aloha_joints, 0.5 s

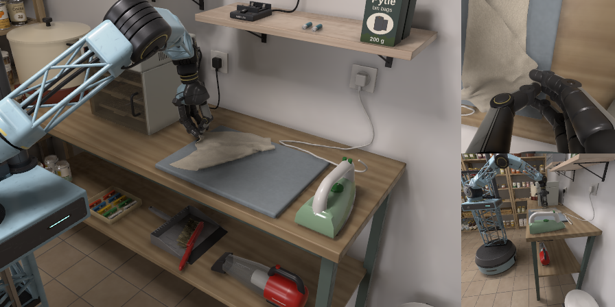R joints -63 57 51 82 -56 65 -56, 59 792 926, 14 5 -99, -99 -4 -14, 0, tips 0 -6 175, 30 -8 173, 0 14 180, -30 -8 173. Torso joints 489. Camera 965 -274 1631, -51 70 -50, 81 59 0
[-1.107, 0.988, 0.886, 1.436, -0.973, 1.139, -0.976, 0.00, 0.000, -0.006, 0.175, 0.030, -0.008, 0.173, 0.000, 0.014, 0.180, -0.030, -0.008, 0.173, 0.489]

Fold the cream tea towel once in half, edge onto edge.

[-1.050, 0.865, 0.868, 1.641, -1.057, 1.120, -1.056, 0.00, 0.000, 0.011, 0.165, 0.030, -0.009, 0.173, 0.000, -0.004, 0.173, -0.030, -0.008, 0.173, 0.489]
